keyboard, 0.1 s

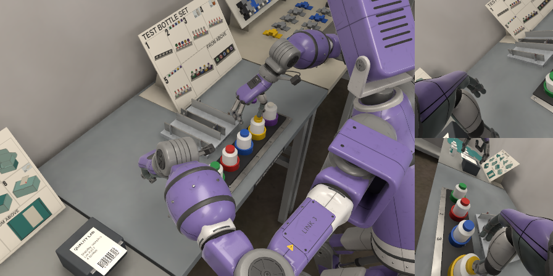R 125 824 946, 1 100 1, -94 1 -33, 48, tips 14 14 124, 23 77 125, 6 77 126, -10 40 66. L -118 770 634, 0 100 0, 63 0 -78, 80, tips 15 1 124, 24 -94 126, 6 -94 125, -10 -40 66. Base. Camera 922, -1 70 72, 100 1 0

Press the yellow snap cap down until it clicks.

R> x4 thumb 0 1 0 L> x1
